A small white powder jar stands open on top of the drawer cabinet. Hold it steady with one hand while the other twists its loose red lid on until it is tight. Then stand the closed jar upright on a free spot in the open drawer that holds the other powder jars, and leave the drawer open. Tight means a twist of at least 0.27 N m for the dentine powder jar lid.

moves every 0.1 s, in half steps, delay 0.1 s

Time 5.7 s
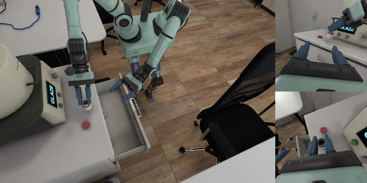C558 R458642321516565426402500478025e439566429 L486653337432500426426500568075e554594417

R583504529500456500500 L500500500
R581504529500456500500
R579506532500456500500
R575506532500456498500
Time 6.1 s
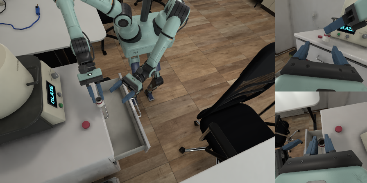C558 R473643326535565433412500453025e426578431 L486653337432500426426500568075e554594417

R570504537500458498500
R568504543500462498500
R567502547500466500500
R557502545500472500500
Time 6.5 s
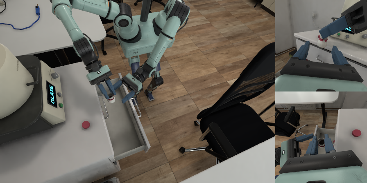C558 R485644334551565443426500433025e419590431 L486653337432500426426500568075e554594417

R539500537500478500500
R521502523
hold
R502500502
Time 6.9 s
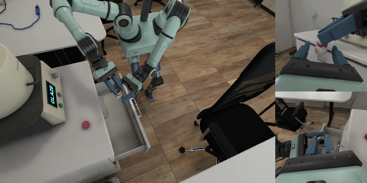C558 R490644338556565448432500426025e417593431 L486653337432500426426500568075e554594417

hold
hold
L500502500500500500480
L500502500500500500460
L500502500500500500460
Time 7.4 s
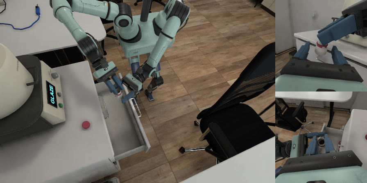C558 R490644338556565448432500426025e417593431 L486653337432500426426500568042e554594417

L500502500500500500460
L500500500500500500490
L500500500500500500490
L500500500500500500490
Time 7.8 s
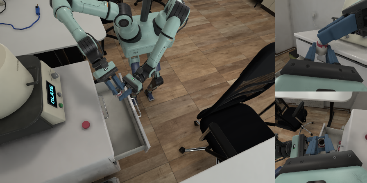C558 R490644338556565448432500426025e417593431 L486653337432500426426500568034e554594417

hold
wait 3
R500500500500500500523
hold
hold
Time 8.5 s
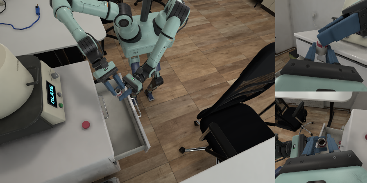C558 R490644338556565448432500426048e417593431 L486653337432500426426500568034e554594417

hold
R496486499500502500504
R486464498500508500500
R468454484500518500505e513458520
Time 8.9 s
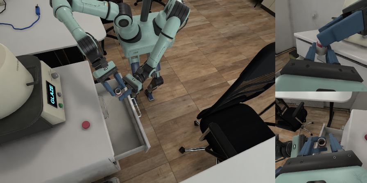C558 R489641338555565448431500427052e418592432 L486653337432500426426500568034e554594417

R445468463500530500500
R427490437500538500505
R412508419500542500500
R407516412500546500505
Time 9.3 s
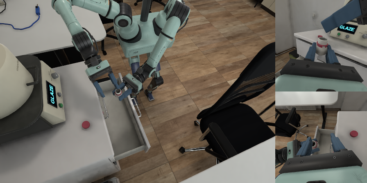C558 R478638329543565438418500443062e422584432 L486653337432500426426500568034e554594417

R403518410500546500500
R407524414500544500508
R414532415500542500500
R432538429498534502500 L500500500
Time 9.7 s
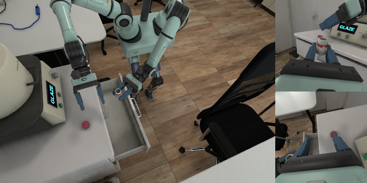C558 R461643313525565429406501467075e428581424 L486653337432500426426500568034e554594417

R453534448498524502500
R474528469
R486520484500506500500
R493512491500504500500
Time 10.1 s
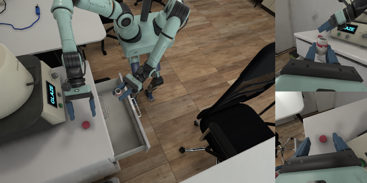C558 R455648306517565426403500477075e432581418 L486653337432500426426500568034e554594417

hold
hold
hold
hold
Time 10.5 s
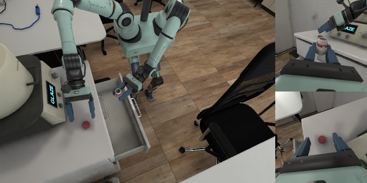C558 R455648306516565426402500478075e432581417 L486653337432500426426500568034e554594417

R503514494500500500491
R504526487500500500481
R507534481
R507534479500500500494
R508532483
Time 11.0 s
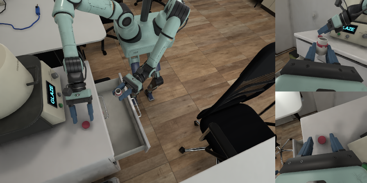C558 R455653303516565426402500478050e434583413 L486653337432500426426500568034e554594417

R506526485
R503516492
R501508496
hold
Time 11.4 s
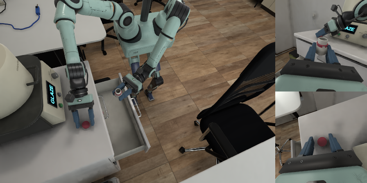C558 R456657301517565426402500478050e434585410 L486653337432500426426500568034e554594417

R500500500500500500460
R500500500500500500460
R500500500500500500464
hold
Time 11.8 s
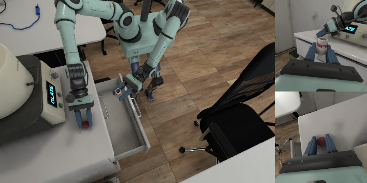C558 R456657301516565426402500478031e435585410 L486653337432500426426500568034e554594417

hold
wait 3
R505476505500496500500
R512452514500488500500
R531434536500478500500
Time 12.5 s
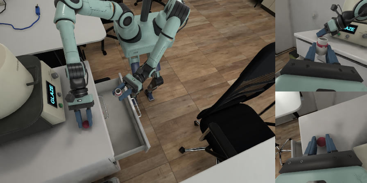C558 R457654302518565426403500476031e433585412 L486653337432500426426500568034e554594417

R552432557500468500500
R571436575500460500500
R582444586500458500500
R587456593500456498500e465510553
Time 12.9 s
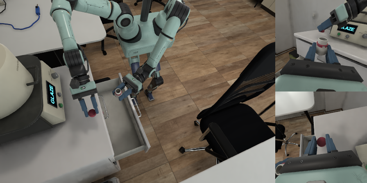C558 R468642313533565432410499456031e425586422 L486653337432500426426500568034e554594417

R590470599500456498500
R588486599500456498500
R584498596500458500500
R569504577502466500500
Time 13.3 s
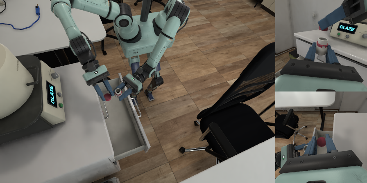C558 R483638331550565442425499434031e420588430 L486653337432500426426500568034e554594417

R552506557502476500500
R531504532502486500500
hold
hold
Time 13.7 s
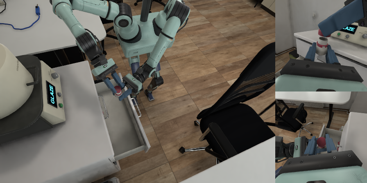C558 R490639338556565449432500426031e418591431 L486653337432500426426500568034e554594417

hold
hold
R500510500
R500520500
R500524502
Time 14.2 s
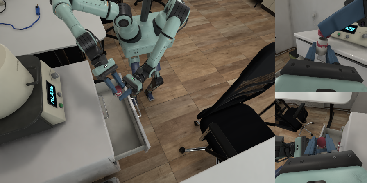C558 R490640338556565449433500426031e418591431 L486653337432500426426500568034e554594417

R500522500
R500514500
hold
hold
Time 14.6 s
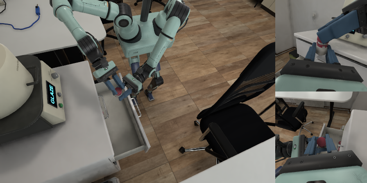C558 R490643338556565449433500426031e418592431 L486654337432500426426500568034e554594417

hold
R500502500498500500525
hold
hold
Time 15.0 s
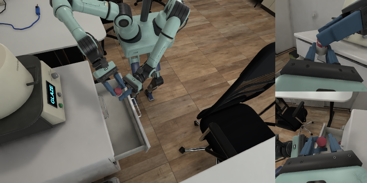C558 R490644338556565449433500426056e418592431 L486653337432500426426500568034e554594417

hold
R500498500503498504504
R498496502506494511500
R498494502509490521500
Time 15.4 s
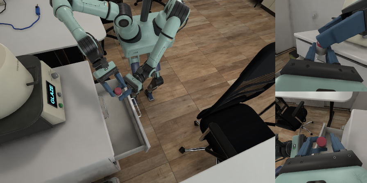C558 R490643338555567450434499425060e418592430 L486653337432500426426500568034e554594417

R497494505512486531500
R497494505515484536500
R495494505517482538500e545454464
R494496503518482540500
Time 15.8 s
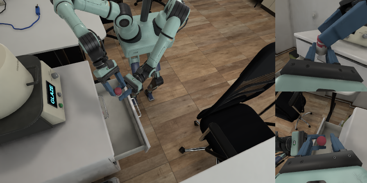C558 R490642339544581461442493419060e424585425 L486653337432500426426500568034e554594417

R496494503518480540500
R496496503517480538500
R498494502521478535500
R496496503523478533500
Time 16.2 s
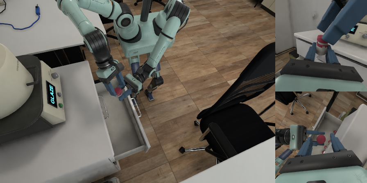C558 R489642340528593476455490411060e433579417 L486653337432500426426500568034e554594417

R498496502523478533500
R498498502523478533500
R500496500520478532500
R500498500520482528500
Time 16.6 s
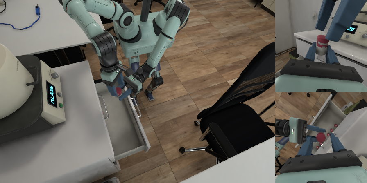C558 R489641340510599492469496405060e442579408 L486653337432500426426500568034e554594417

R500498500515486522500
R498500500510472515500
R498500500503446508500
R498500500501414504500
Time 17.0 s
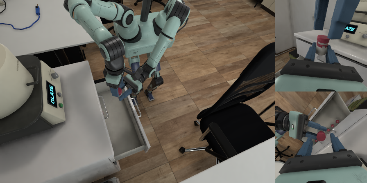C558 R488641340500600500487500401060e447581402 L486653337432500426426500568034e554594417

R500500500500390500500
R500500500500376500500
R500500500500370500500
R500500500500370500500
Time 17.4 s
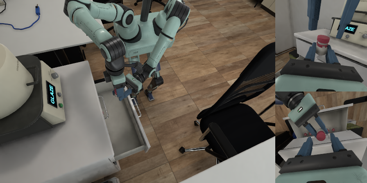C558 R488641340500600500556500417060e445585401 L486653337432500426426500568034e554594417

R500500500500370500500
R500500500500370500500e490534487
R500500500500368500500
R500500500500378500500
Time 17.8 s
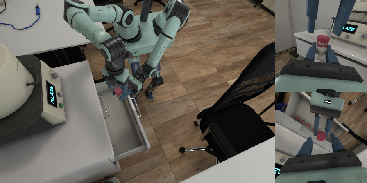C558 R488641340500600500599500483060e443591399 L486653337432500426426500568034e554594417

R500500500500394500500
R502506500500424500494
R502518500500458500500
R500526500500484500496
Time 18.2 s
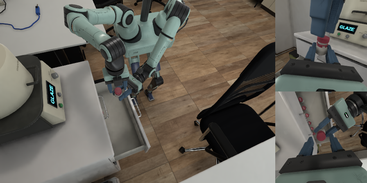C558 R489642340500600500594500534054e442594398 L486653337432500426426500568034e554594417

R498526500
R500520500
R500512500
hold
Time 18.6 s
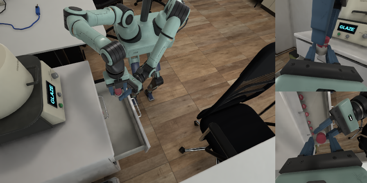C558 R489646340500600500593500536050e441596398 L486653337432500426426500568034e554594417

hold
R500500500500502500460
R500500500500500500460
R500500500500500500467
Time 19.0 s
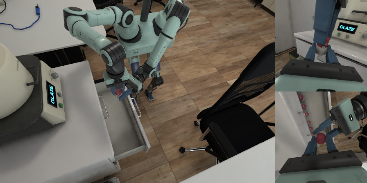C558 R488646340500600500594500535031e441596398 L486653337432500426426500568034e554594417

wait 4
R500502500500504500500
R500502500500528500500
R500502500500558500500
R500502500500590500500
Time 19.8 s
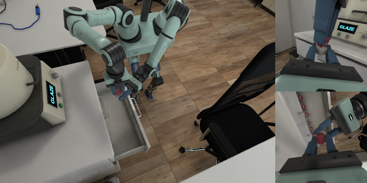C558 R488646340500600500596500526031e442595398 L486653337432500426426500568034e554594417

R500502500500610500500e503484506
R500502500500622500500
R500502500500626500500
R500502500500626500500
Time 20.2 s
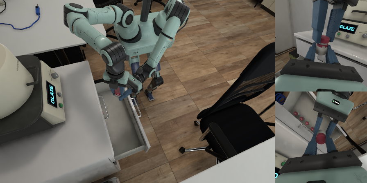C558 R488646340500600500592500461031e443592399 L486654337432500426426501568034e554594417

R500502500500626500500
R500502500498628500500
R500502500498628498500
R500502500498628498500e509476509
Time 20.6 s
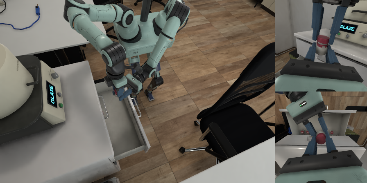C558 R488646340499600501537501407031e445586401 L486653337432500426426501568034e554594417

R500502500498626500500
R502502500498626500500
R502502498498626500500
R502502500498628500500
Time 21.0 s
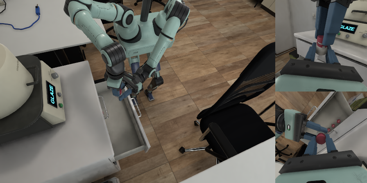C558 R488646340499600501461501408031e448582402 L486653337432500426426501568034e554594417

R500502500498628500500
R500502500498628500500
R500502500498628500500e513478508
R500502498498626500500
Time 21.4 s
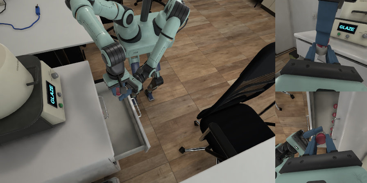C558 R488646340500600501407500463031e451577403 L486653337432500426426501568034e554594417

R500502498498626500500
R500504498498626502500
R500502500498628502500
R500502500498628502500
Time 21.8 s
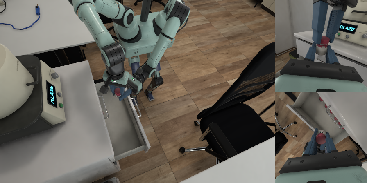C558 R489647340500600501408500539031e454573405 L486653337432500426426500568034e554594416

R500502500498624500500
R500502500498612500500
R500502498498592500500e508494503
R500502498500560502500
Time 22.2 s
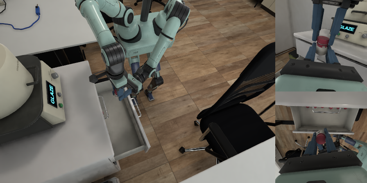C558 R488647340500600500457500590031e457570406 L486653337431500427427500569034e554594416

hold
R500502498500512500500
hold
hold
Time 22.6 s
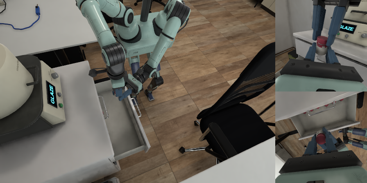C558 R489647340500600501473499596031e457571405 L486653337431500428428500569034e555594416

L500498500500494500526
hold
hold
hold
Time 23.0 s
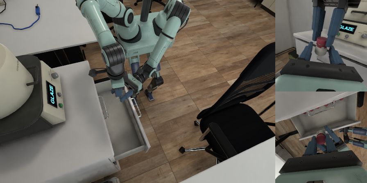C558 R489647340500600500475500597031e457571405 L486653337432500427427500568060e554594417

L512502511500498500507
L528502528
R500498502500482500500 L549502552500500500512
R500498502500450500500 L566502572
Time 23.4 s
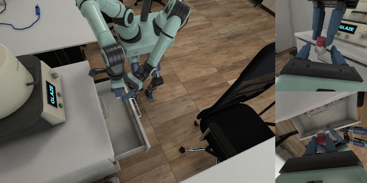C558 R488647340500600500475500597031e457571406 L489653340433500426426500567079e557591417

R500500500500422500500 L576500582500500500510
R500500500500408500500 L578500586
R502512498500416500500 L569500577500500500505
R502534498498438500500 L553500561e530478510
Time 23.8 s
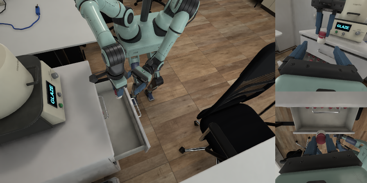C558 R488647340500600500434500576031e455573405 L502653355433501426426500567094e566584420

R503562495500454500500 L533500538e515488506
R503586494500460500500 L517500518
R505600491500458500500
R507604491500456498500
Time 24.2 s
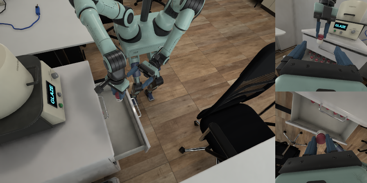C558 R489659339500600501415499552031e453579400 L508653361433501426426500567094e568583421

R507604493500454498500e485566464
R505606491500454500500e487568465
R503608494498458500500e491570467
R503612494498464500500e496570468
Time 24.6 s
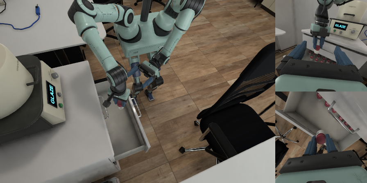C558 R490678338500600501403500526031e451591394 L508653361433500426426500567094e568583421

R503618495498476500500e498574470
R504622497
R502626500500496500500
R500626500
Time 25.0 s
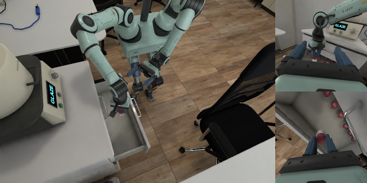C558 R491699337500600500401500512031e451605388 L508653361433500426426500567094e568583421

R500608500
R500580500
R500550500
R498528500
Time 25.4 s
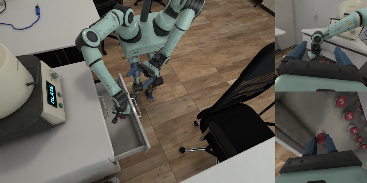C558 R490717337500600500401500512031e453616385 L508653361433501426426500567094e568583421

R500514500
hold
hold
R500500500
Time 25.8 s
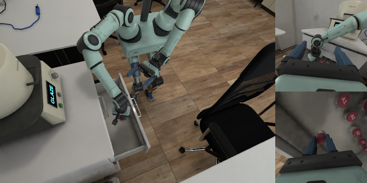C558 R490720337500600500401500512031e453617385 L508653361433500426426500567094e568583421

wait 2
R500520500
R500542500
R500558500
R500558500
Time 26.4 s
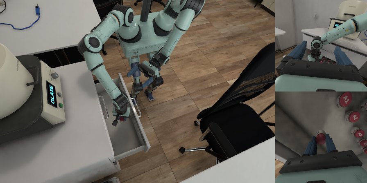C558 R490726337500600501401500512031e454622384 L508653361433500426426500567094e568583421

R500546500
R500534500
R500524500
R500518500
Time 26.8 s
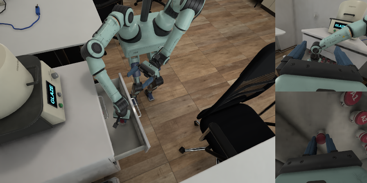C558 R490733337500600500401500512031e456627383 L508653361433500426426500567094e568583421

R500512500
hold
hold
R500502500500500500514
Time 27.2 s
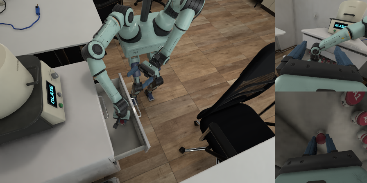C558 R490734337500600500401500512031e456628383 L508653361433500426426500567094e568583421

R500502500500500500512
R500500500
R500492500
R500468500
